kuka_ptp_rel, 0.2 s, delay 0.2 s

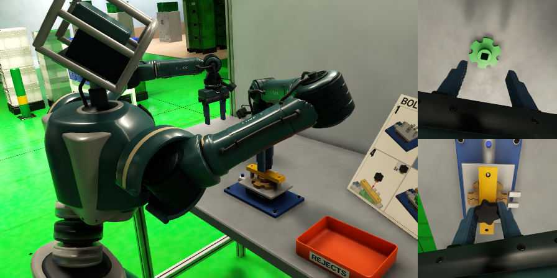R joints -58 142 65 112 -68 78 -39, 407 -144 106, 0 0 -100, 97 25 0, 33. L joints 107 36 -104 71 -76 91 -59, 562 245 112, 0 0 -100, -100 5 0, 62. Torso joints 303. Base. Camera -275 -760 555, 58 73 -37, 76 -64 -6

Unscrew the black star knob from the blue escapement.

R: PTP_REL {A1 -0.78, A2 -0.32, A3 1.06, A4 0.00, A5 -0.55, A6 0.73, A7 -19.40}
R: GRIP(0.4)
L: PTP_REL {A1 0.05, A2 -0.03, A3 0.01, A4 -0.04, A5 0.02, A6 0.06, A7 0.00}
